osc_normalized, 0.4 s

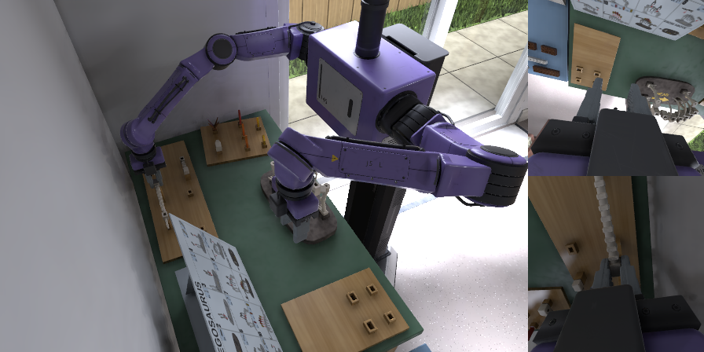R 660 -203 891, 0 0 -100, 99 -12 0, 17. L 460 320 1151, 0 0 -100, 0 -100 0, 40. Base. Camera 707 721 1822, -29 -61 -74, -89 46 -4

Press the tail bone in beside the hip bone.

[0.002, 0.000, 0.095, 0.000, 0.000, 0.000, 1.00, 0.000, 0.000, 0.000, 0.000, 0.000, 0.000, 0.14, 0.000, 0.000, 0.000]
